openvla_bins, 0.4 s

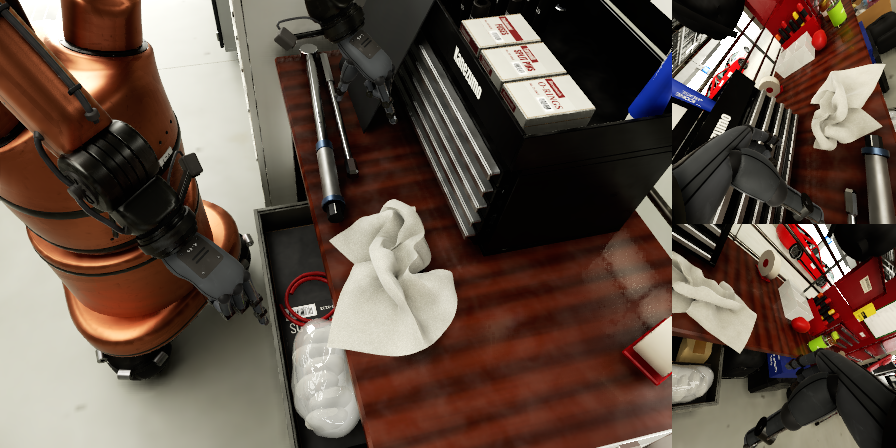R -129 93 620, -1 60 80, 84 44 -32, 61, tips 13 -11 103, 13 89 104, 5 37 63, -9 34 56. L 47 -184 786, -1 60 80, -84 -44 31, 61, tips 13 11 103, 13 -89 104, 5 -37 63, -8 -33 56. Camera 1417, 1 -60 -80

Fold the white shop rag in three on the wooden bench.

130 130 131 125 134 121 124 128 139 129 128 114 129 128 128 128 128 128 128 125 132 128 126 130 122 146 128 121 129 128 136 129 128 128 128 128 128 128
